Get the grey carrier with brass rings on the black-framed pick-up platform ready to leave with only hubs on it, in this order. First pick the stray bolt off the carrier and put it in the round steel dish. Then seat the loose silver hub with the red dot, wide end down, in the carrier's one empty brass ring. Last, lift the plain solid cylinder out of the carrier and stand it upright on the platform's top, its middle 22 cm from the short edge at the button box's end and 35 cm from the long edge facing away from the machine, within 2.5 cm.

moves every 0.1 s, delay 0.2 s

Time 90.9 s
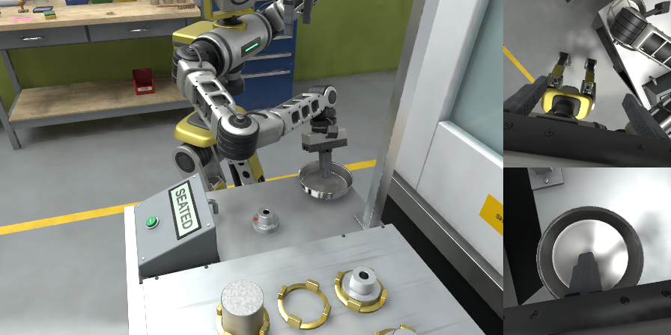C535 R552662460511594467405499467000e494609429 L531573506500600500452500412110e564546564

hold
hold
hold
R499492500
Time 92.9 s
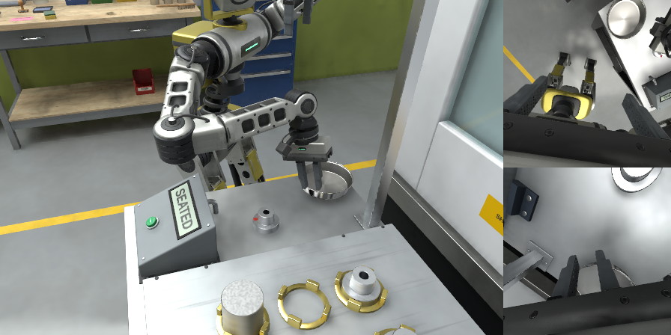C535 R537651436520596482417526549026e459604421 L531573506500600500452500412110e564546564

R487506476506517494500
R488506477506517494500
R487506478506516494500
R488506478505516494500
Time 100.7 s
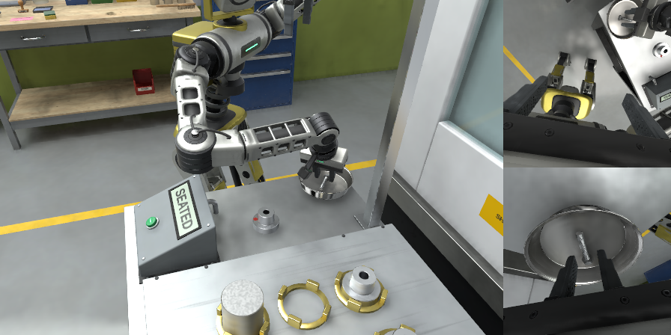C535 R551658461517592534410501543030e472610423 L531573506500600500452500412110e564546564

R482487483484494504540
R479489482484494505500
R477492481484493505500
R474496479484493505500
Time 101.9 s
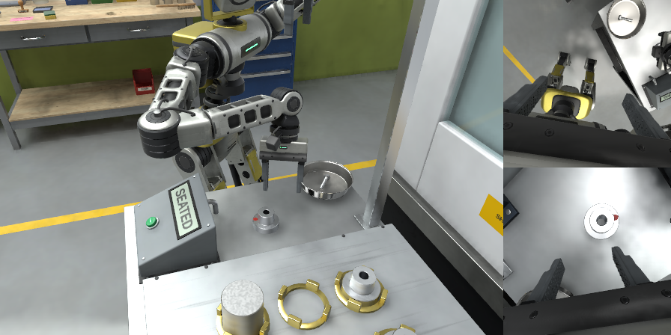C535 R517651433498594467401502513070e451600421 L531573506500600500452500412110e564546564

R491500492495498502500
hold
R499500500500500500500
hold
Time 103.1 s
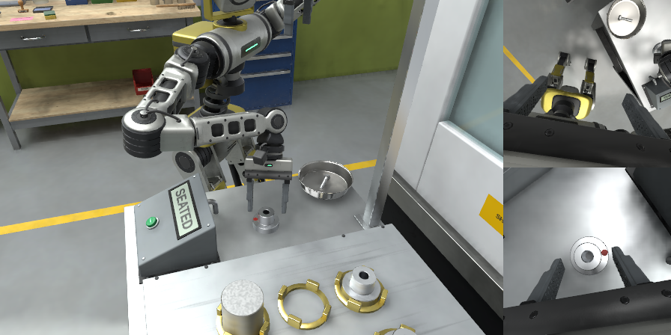C535 R510660424496590456400500508070e446601422 L531573506500600500452500412110e564546564

hold
hold
R500500500500500500460
R500500500500500500460
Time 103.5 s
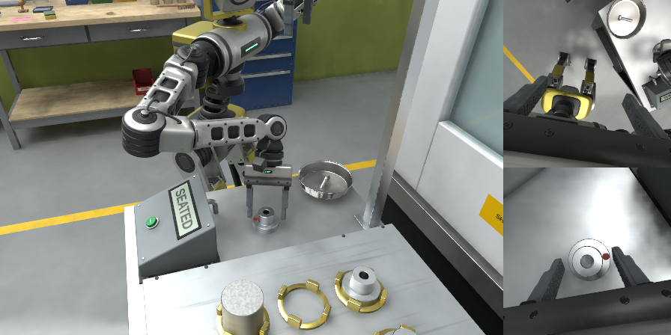C535 R510662423496590456400500508070e446601422 L531573506500600500452500412110e564546564

R500500500500500500460
R500500500500500500461
R500499500
R500493500
R501485500
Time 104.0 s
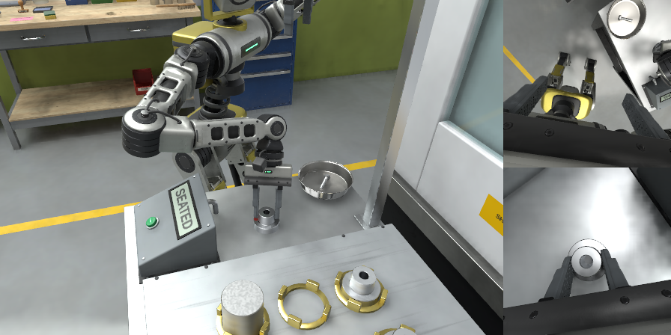C535 R510662423496590456400500508039e446601422 L531573506500600500452500412110e564546564

R501474500
R501466500
R501470501
R501480501
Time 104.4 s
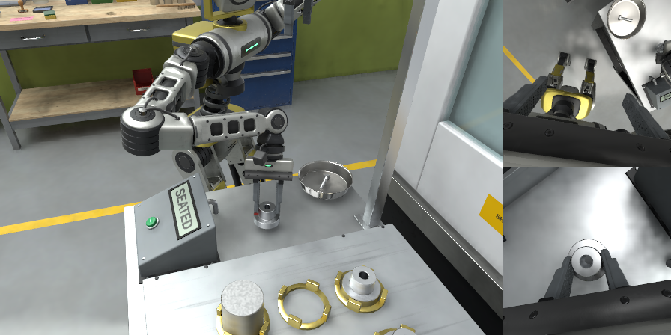C535 R511654423496590456400500508039e445599422 L531573506500600500452500412110e564546564

R501490500
hold
hold
R500497495
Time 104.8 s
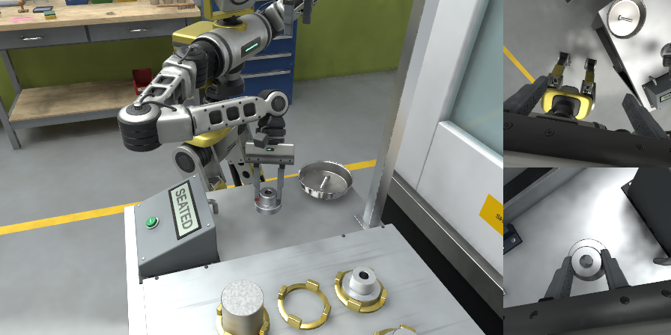C535 R511646424496590456400500508039e445598422 L531573506500600500452500412110e564546564

R501492487500498500500
R503484476500497500500
R505477466500496500500
R507473461500495500500
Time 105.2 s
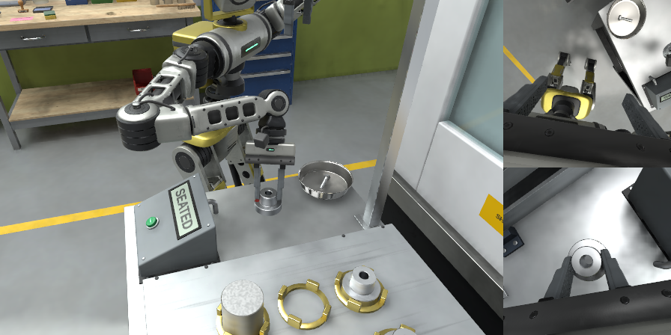C535 R511644420497590456400499506039e444597422 L531573506500600500452500412110e564546564

R508472459499494499500
R508474458499494499500
R508475457499495500500
R508480455499495500500
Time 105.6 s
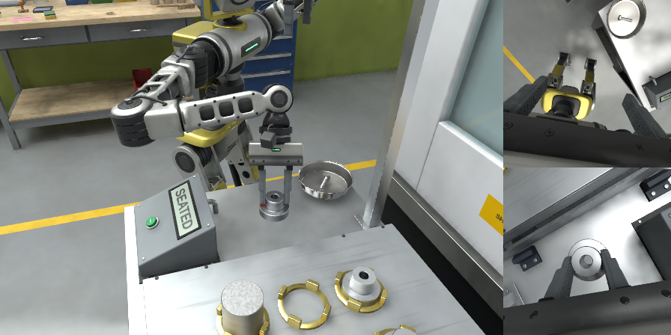C535 R514634404500590456400500499039e443595423 L531573506500600500452500412110e564546564

R507484453499494500500
R508488452500494500500
R509490451499494500500
R510494448499494500500
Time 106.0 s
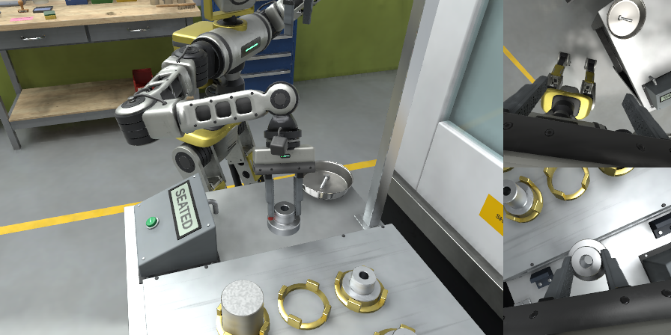C535 R517625382504590456401500490039e448594421 L531573506500600500452500412110e564546564

R509498447499495500500
R507500450499495500500
R505499455499495500500
R504499467499496500500
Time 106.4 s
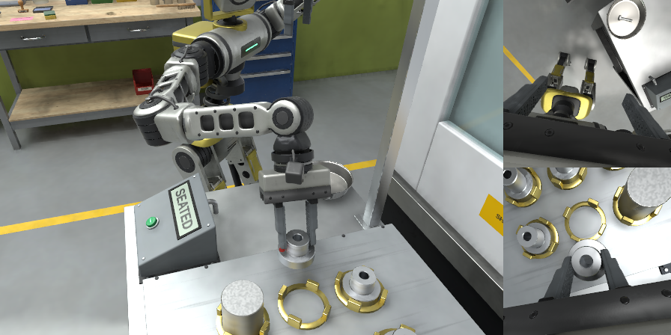C535 R521623359508590457402500482039e460593420 L531573506500600500452500412110e564546564

R504500480
R503500491
R501499497
hold
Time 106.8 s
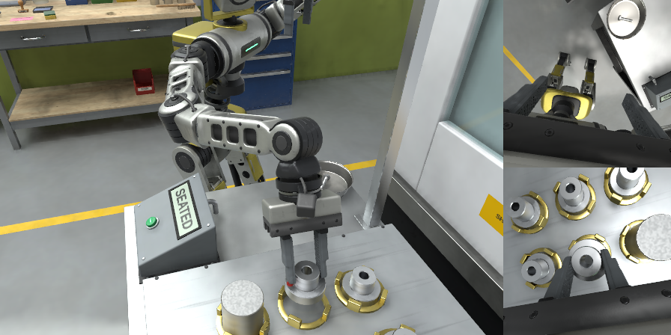C535 R523623347510590458403500477039e469591421 L531573506500600500452500412110e564546564

hold
R500505502
R500510502
R499513501
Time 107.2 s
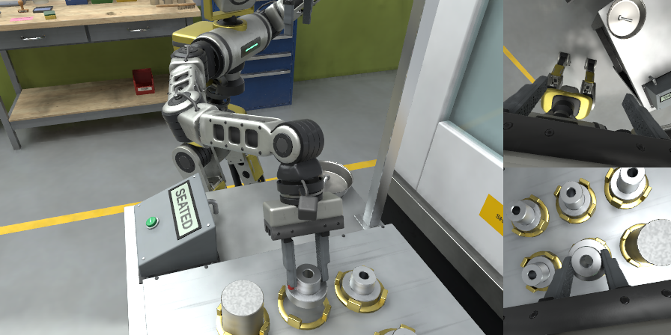C535 R523623346510590457403500477039e470591421 L531573506500600500452500412110e564546564

R500514501
R500514501
R500512501
R500511501
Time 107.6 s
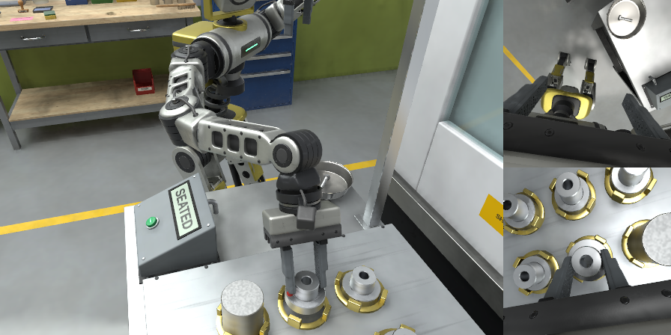C535 R523630347510590457403500477039e467594420 L531573506500600500452500412110e564546564

R500508501
R499504501
R499501500
hold
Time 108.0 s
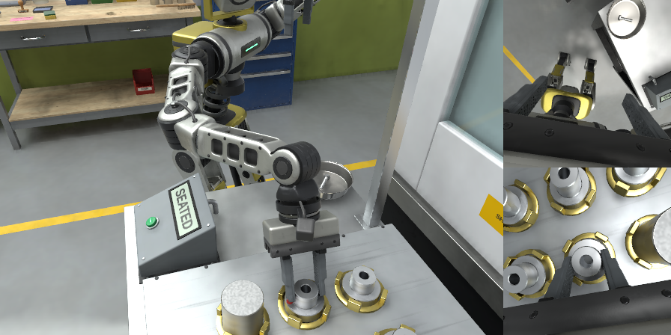C535 R523634347510590457403500477039e467596420 L531573506500600500452500412110e564546564

hold
R500501500500500500518
hold
hold
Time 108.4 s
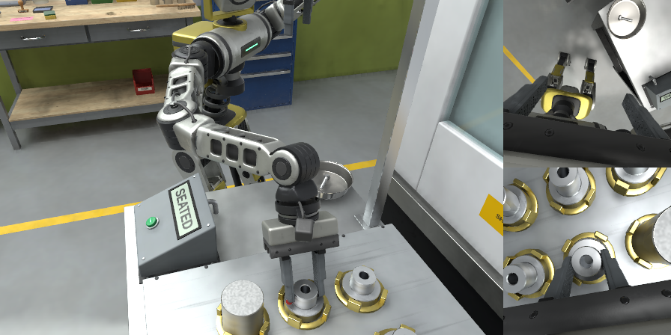C535 R523634347510590457403500477050e466596420 L531573506500600500452500412110e564546564

hold
R500496501
R498489502
R493476502
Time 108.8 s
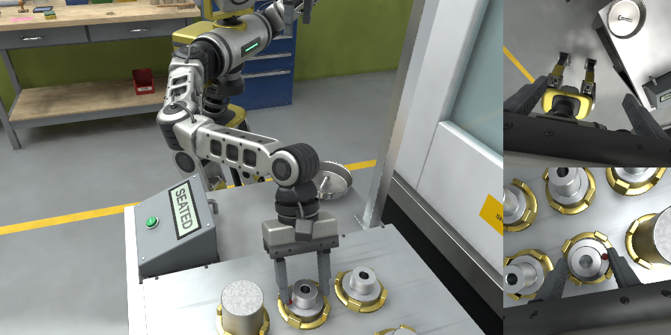C535 R523634347510590457403500477057e466596420 L531573506500600500452500412110e564546564

R486463502
R477459500500500500538
R468464497
R461476494
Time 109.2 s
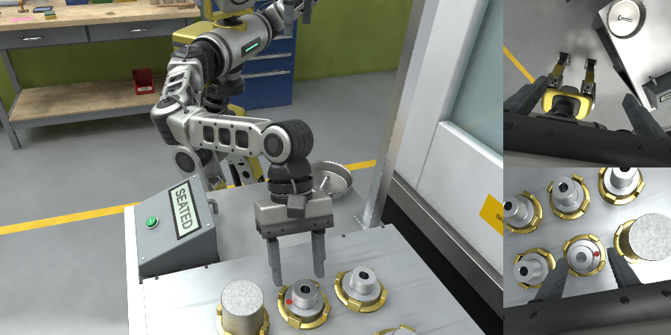C535 R516620348510590457403500477074e462591420 L531573506500600500452500412110e564546564

R456492494
R462504496
R476511498
R490511499
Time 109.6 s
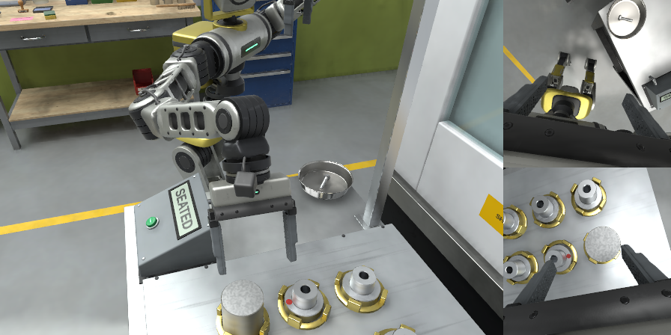C535 R499614345510590457403500477095e450591421 L531573506500600500452500412110e564546564

R497506500
hold
hold
hold
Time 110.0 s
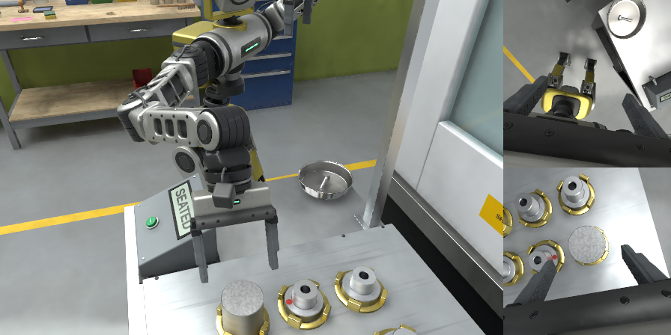C535 R496617345510590457403500477095e447592422 L531573506500600500452500412110e564546564

hold
R501505498
R502511496
R502518493
R503523490
R503522490
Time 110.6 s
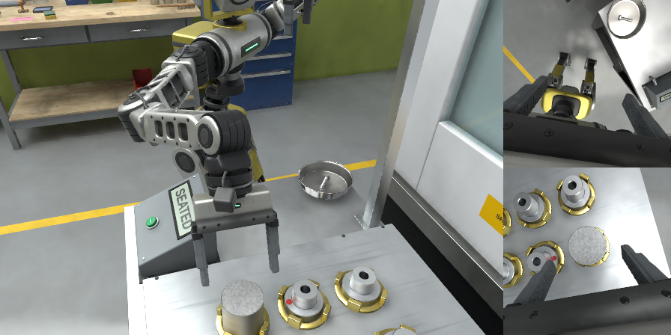C535 R497619344510590457403500477095e448592421 L531573506500600500452500412110e564546564

R502519491
R502515493
R501511495
R501506497
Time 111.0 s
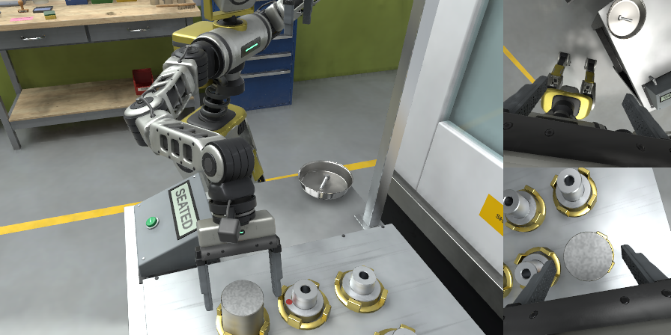C535 R498630340510590457403500477095e452594421 L531573506500600500452500412110e564546564

hold
hold
R500500500500500500460
R500500500500500500460
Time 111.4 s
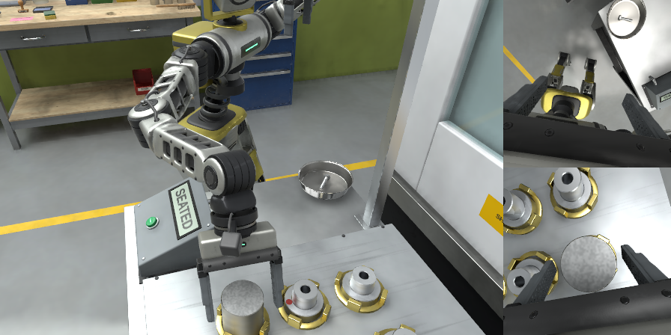C535 R498632339510590457403500477095e452595421 L531573506500600500452500412110e564546564

R500500500500500500460
R501500500500499500490
R501499500500499500490
R501494500500500500490
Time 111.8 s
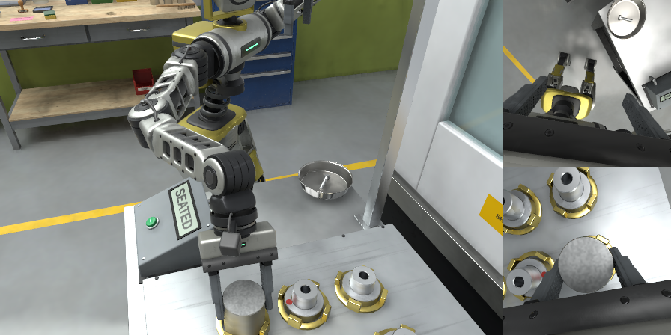C535 R498632339510590457403500477064e452595421 L531573506500600500452500412110e564546564

R500487500
R500476500e504489500
R500470500
R499472501
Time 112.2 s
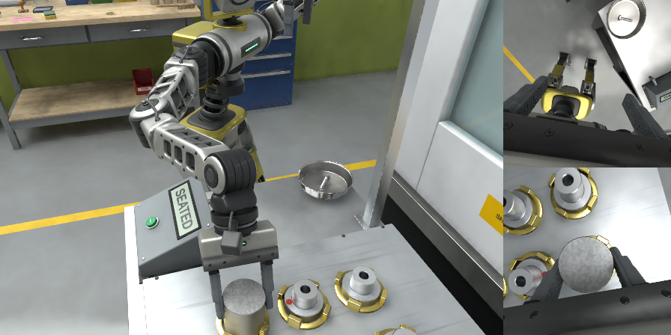C535 R498629338509590457403499477065e454593421 L531573505500600500452500412110e564546564

R500481501
R501489501
R500495501
hold
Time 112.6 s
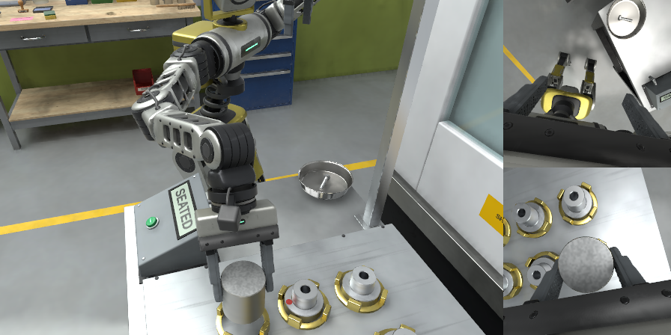C535 R498619338510590457403500477065e455590421 L531573505500600500452500412110e564546564

hold
R502498509500499500500
R505497519
R509495534500498500500
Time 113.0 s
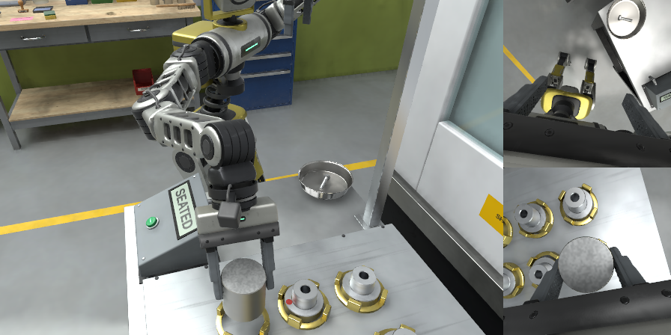C535 R499619340510590457403500477065e454590421 L531573505500600500452500412110e564546564

R511494547500497500500
R513495553500497499500
R515497552500497499500
R515502551501497500500
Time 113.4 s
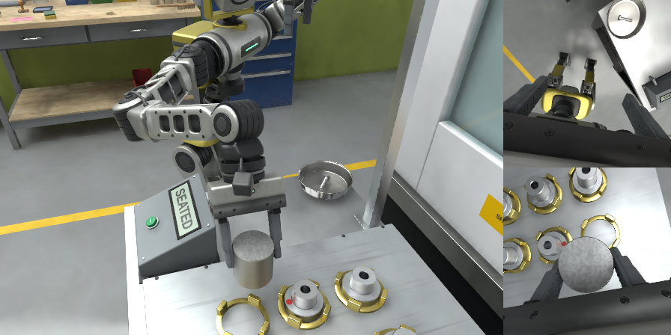C535 R503618358512589457404500473065e442592423 L531573506500600500452500412110e564546564

R513508551501497500500
R512516549500496500500
R511523548500496500500
R510528545501497500500
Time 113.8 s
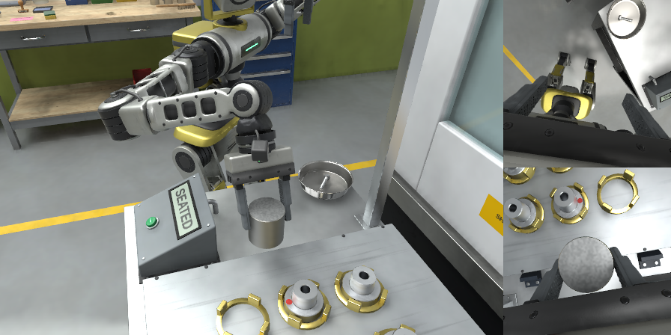C535 R509621377514589457405500469065e437593424 L531573506500600500452500412110e564546564

R510531543501497500500
R510534543500497500500
R510535541500498500500
R509537538500497500500
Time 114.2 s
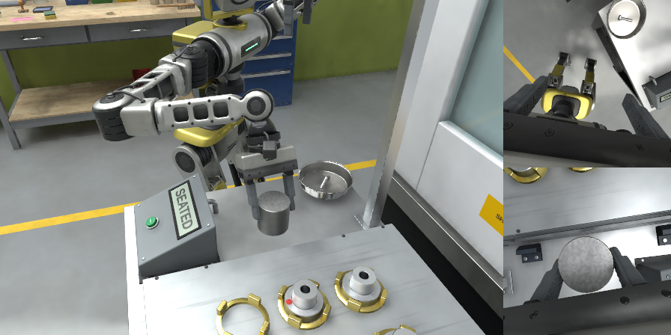C535 R513634397516590458407500464065e433594426 L531573506500600500452500412110e564546564

R507537533500496500500
R504534521501497500500
R502529509501498500500
R500521502
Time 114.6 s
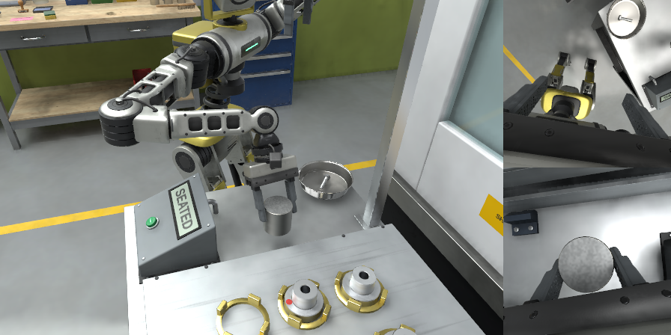C535 R517651412518590459408500460065e435596425 L531573506500600500452500412110e564546564

R499513500
R499505499
hold
hold
